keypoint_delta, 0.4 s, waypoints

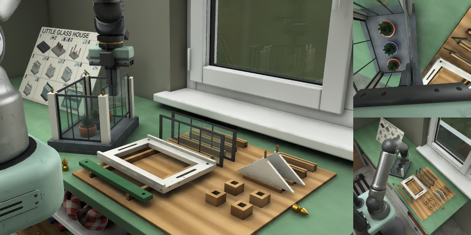R -174 277 1051, 0 100 0, 98 0 -20, 2. Camera 1209, 0 32 95, 100 0 0

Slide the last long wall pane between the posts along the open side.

R500522500505499500496499501
